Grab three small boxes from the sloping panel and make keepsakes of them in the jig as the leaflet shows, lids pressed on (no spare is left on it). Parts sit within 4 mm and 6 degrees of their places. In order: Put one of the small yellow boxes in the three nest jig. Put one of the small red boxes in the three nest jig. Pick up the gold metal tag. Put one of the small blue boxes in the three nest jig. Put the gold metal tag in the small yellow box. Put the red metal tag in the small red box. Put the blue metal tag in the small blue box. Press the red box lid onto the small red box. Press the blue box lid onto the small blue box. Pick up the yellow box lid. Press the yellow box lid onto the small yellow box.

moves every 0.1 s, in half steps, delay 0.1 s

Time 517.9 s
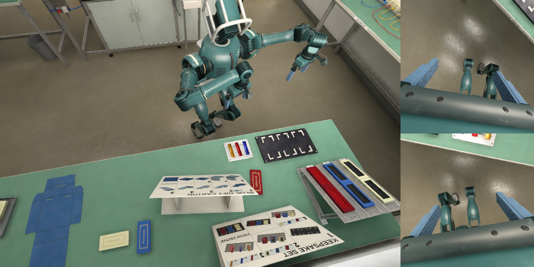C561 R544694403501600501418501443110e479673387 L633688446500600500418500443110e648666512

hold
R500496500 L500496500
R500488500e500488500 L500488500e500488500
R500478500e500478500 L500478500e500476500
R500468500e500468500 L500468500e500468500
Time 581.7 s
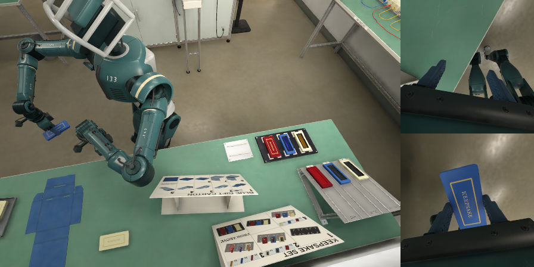C561 R289729379501600499430502571060e287651451 L385710337500600499459501591082e444646292

B502480448
B502483455
B502486463
B501489471
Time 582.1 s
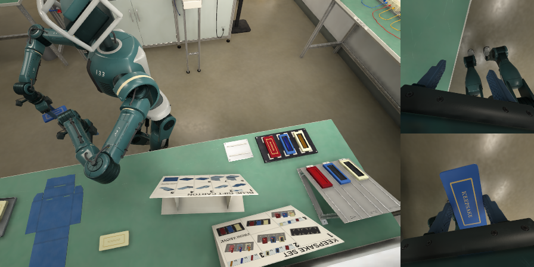C561 R277729406501600498443502582060e287651477 L365710349500600499475501597082e416646295

B501491479
B501495487
hold
hold
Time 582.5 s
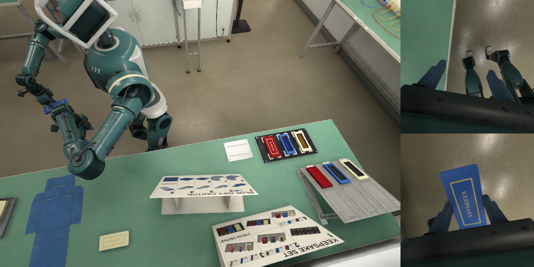C561 R273729418501600498448502586060e288651488 L357709355500600499482501598082e404646297

hold
hold
hold
hold
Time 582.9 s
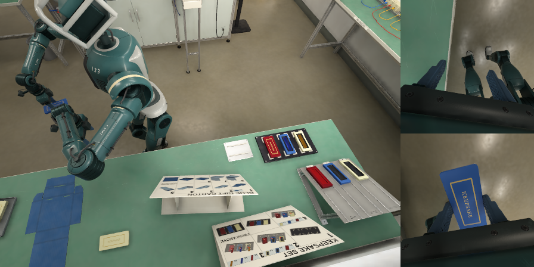C561 R274729418501600499449502586060e288651488 L357710355500600499482501598082e404646297

L502500495
L511504470
L522510440
L532512418
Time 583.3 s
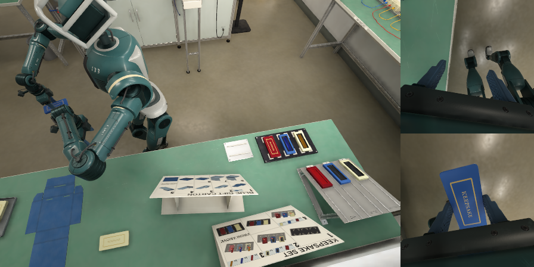C561 R273729418501600498449502586060e288651488 L358710352500600499482501598082e407646296

L537514405
L536514402
L536512402
L534514401
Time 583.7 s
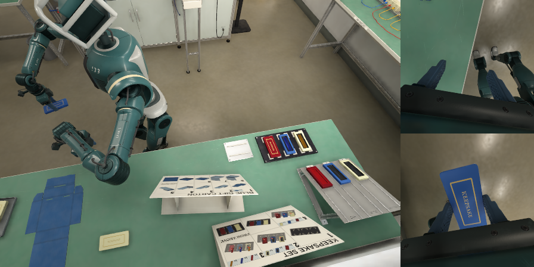C561 R274729418501600498449502586060e288651488 L365713332499600500482500598082e429647293

L533516399e573496508
L534514397
L536512398
L537512400
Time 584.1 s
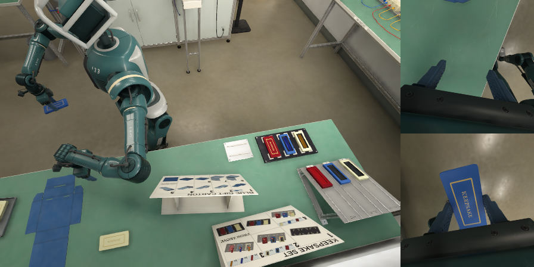C561 R274729418501600499449502586060e288651488 L373716310499600500482500598082e445647295

L535512404
L535514404500498500500
L537516400
L536516398
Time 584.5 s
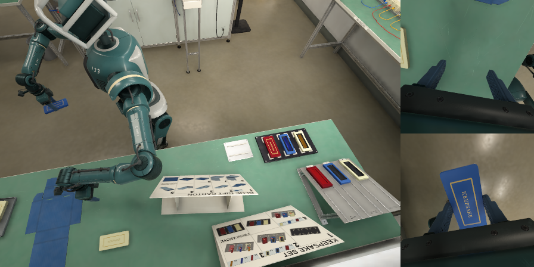C561 R273729418501600498449502586060e288651488 L381719288499600500481500598082e454648298

L536514398
L535514400
L537514400e485498494
L537514400e475498491
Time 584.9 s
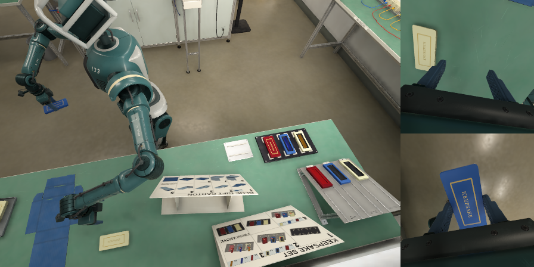C561 R273729418501600498449502586060e288651488 L389722265499600500481499598082e454649298

L537518400e467504490
L533538410
L525554423
L516560454
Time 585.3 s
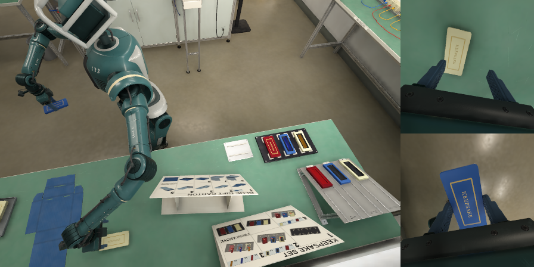C561 R274729418501600499449502586060e288651488 L397727244499600500481499598082e447650296

L506556481
L500534496
hold
hold
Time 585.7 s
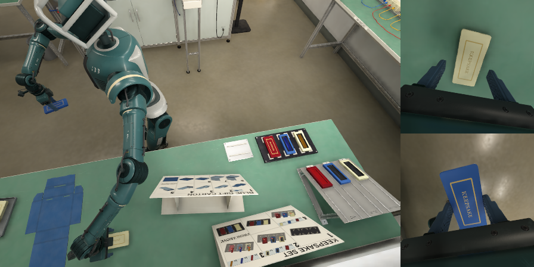C561 R274729418501600499449502586060e288651488 L400738237500600500481500598082e439656295

hold
L498522504
L499542506
L500544504
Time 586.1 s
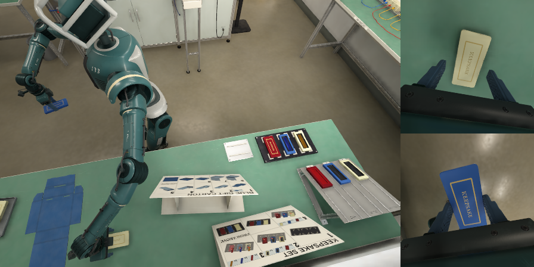C561 R274729418501600499449502586060e288651488 L400740238500600500481500598082e439656295

L499534502
L497518501
L499506502
hold
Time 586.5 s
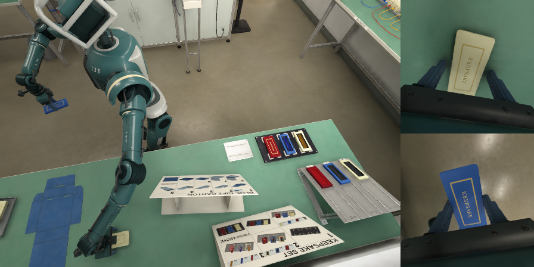C561 R273729418501600499449502586060e288651488 L399748238500600500481500598082e436660295

L502500501498500499467
hold
hold
hold
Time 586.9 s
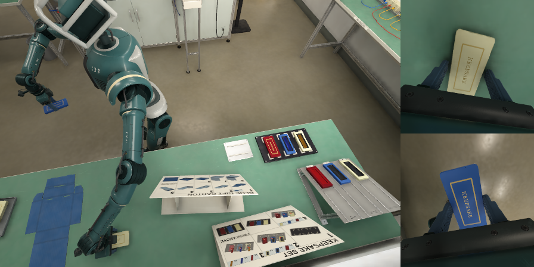C561 R273729418501600499449502586060e288651488 L400748238500600499481501598069e437660295

hold
hold
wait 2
R529498493498510499500 L500468500
R559498484496520500500 L497432503
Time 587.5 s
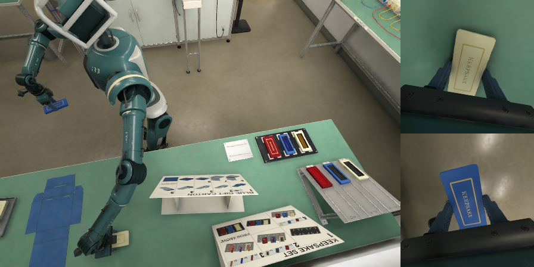C561 R273729418501600499449502586060e288651488 L399748238500600499481501598060e437660295

R580498481495526502500 L488408512502500501500e532456501
R588498477494530499500 L476402520502498501500e526456500
R579500480494526499500 L461408533502498501500
R559500484496520500500 L450416544504498500500
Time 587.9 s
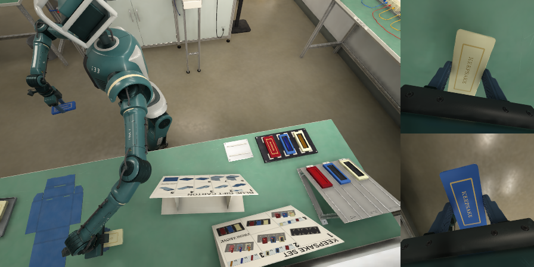C561 R290729414499600495466505594060e288652487 L396729241499600499480501598060e444651295

R533500490496512498500 L442420547504498502500
R511500496 L438422547504498502500
L438420547504496502500
L438420547
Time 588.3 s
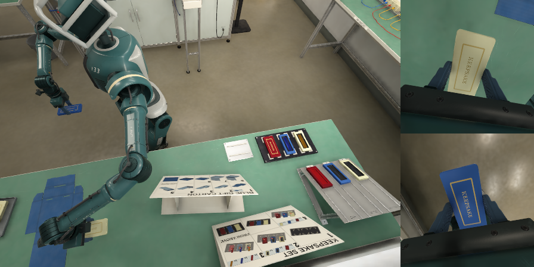C561 R298729411499600492475507597060e288653486 L384711251498600501479499598060e445646295

L439422550504498502500e473474497
L438424552504498502500e469470497
L439422550504498502500
L440420548504498502500
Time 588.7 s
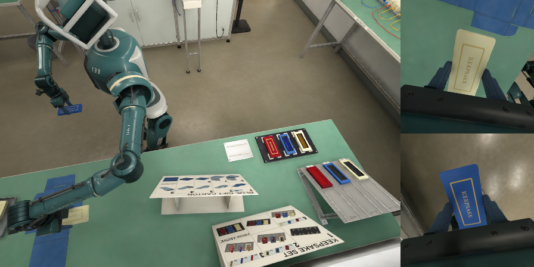C561 R298729411499600492475507596060e288653486 L371693262497600503477496597060e439641294

L441422546
L440426543502498501500
L448438539502498501500
L463452530501498503500
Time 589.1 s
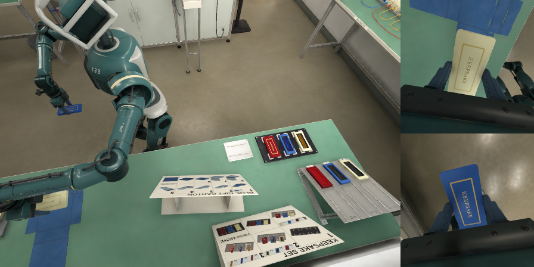C561 R298729411499600492475507596060e288653486 L357676272496600505475495597060e429635294

L482474516
hold
L500502500
hold
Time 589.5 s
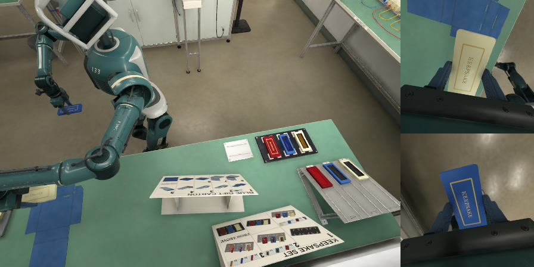C561 R298729411499600492475507596060e288653486 L352669276495600505474494596060e425632295

hold
hold
B500501501
B499502503
B497504507
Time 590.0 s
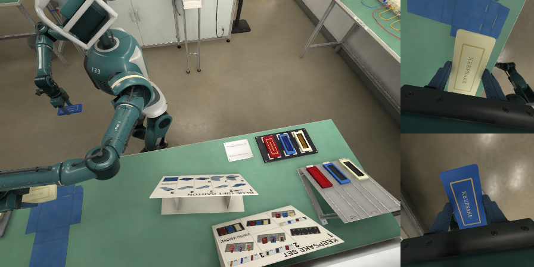C561 R298729411499600492475507596060e288653486 L353670276495600505474494596060e425632295

B495507511
B494510515
B493512518
B492514522
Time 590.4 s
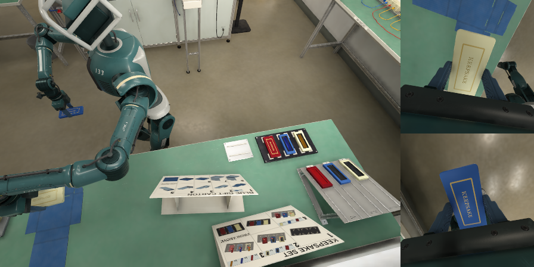C561 R303729405500600492471507595060e289653481 L362670273495600505470494595060e432632294

B491516525
B489518529
B487521532
B486523535
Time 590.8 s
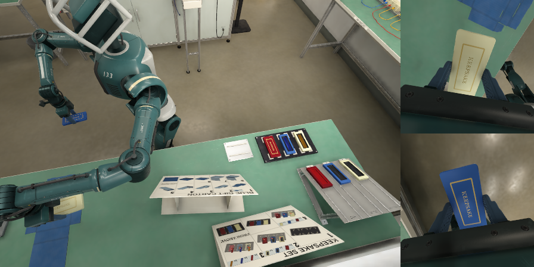C561 R312729393500600492463507593060e293653469 L383670266494600504463494593060e450632293

B485524538
B484525541
B483527543
B481529546
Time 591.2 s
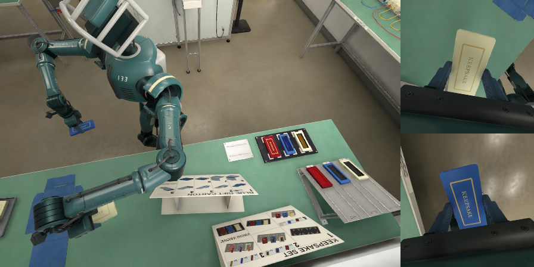C561 R329729378501600492452507588060e300653451 L414670260494600504452494587060e476632295

B480531549
B480532551
B479533553
B478534554
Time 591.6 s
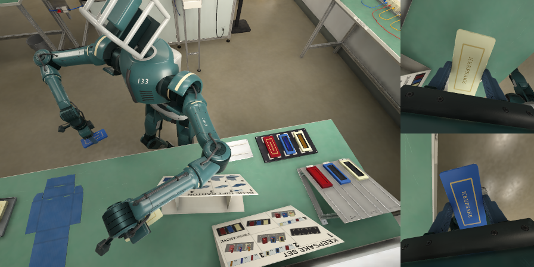C561 R353729361502600493439507579060e312653429 L455670257493600503439494579060e510632301

B477535556
B477536557
B476537558
B476538559
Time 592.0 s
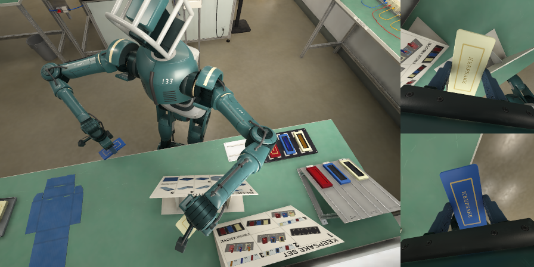C561 R382729346504600493427507567060e330653407 L501670262493600501426494567060e547632314

B476537560
B475538561
B475538561
B475538561
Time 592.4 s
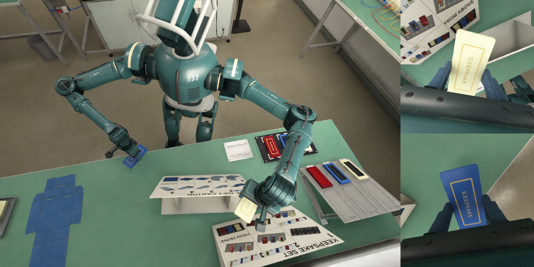C561 R416729336505600494415507553060e354653386 L549670276493600500415494552060e584632336

B475538560
B476537560
B476537560
B476537559
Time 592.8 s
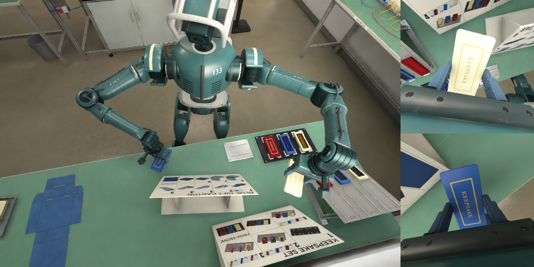C561 R451729333506600495407507536060e381653370 L593670298493600499407494535060e617632364

B477536557
B477535556
B478534555
B479533553
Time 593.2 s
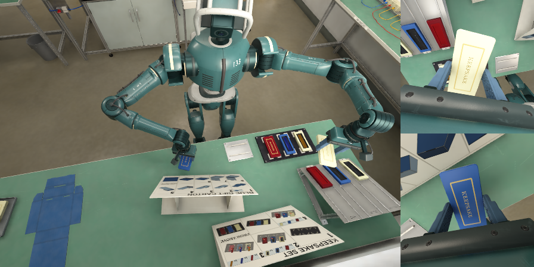C561 R485729336507600496402507519060e409653360 L630670327493600498402494518060e642632396

B480532550
B480531548
B481529546
B483527544
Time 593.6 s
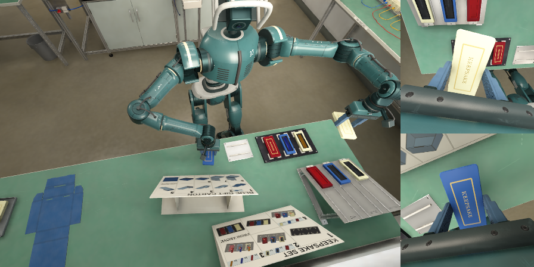C561 R513729344507600497400507503060e435653356 L658670357494600496400494503060e660632428

B484526541
B485524538
B486522535
B488520532
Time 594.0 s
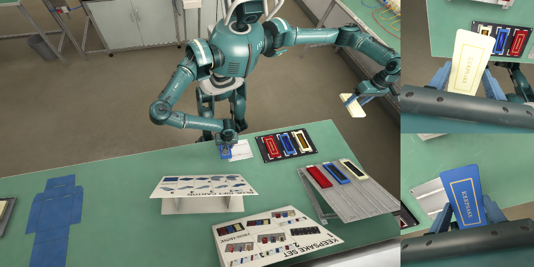C561 R535729353507600498401507491060e457653355 L677670384494600496401494491060e670632456

B489519529
B490517525
B492514522
B493511518
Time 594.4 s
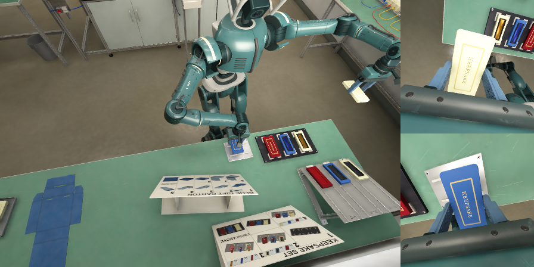C561 R549729361508600499402507483060e472653357 L688670404494600495402494482060e675632476

B494509515
B496507511
B497505508
hold
